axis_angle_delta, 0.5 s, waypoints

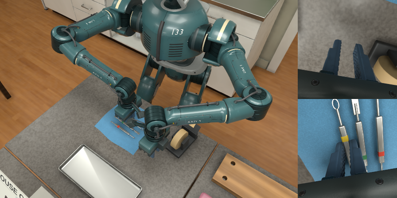R 385 -12 14, 0 1 -100, 98 -18 0, 9. L 494 159 81, 0 0 -100, -98 18 0, 22. Base. Camera 848 338 877, -55 -30 -78, -47 88 -1

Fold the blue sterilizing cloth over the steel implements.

right position: 0.0 -0.1 0.1; rotation: 0.05 -0.05 -1.00 0.1; gripper: 2.4
left position: 0.0 0.0 0.0
base: 0.0 0.0 0.0
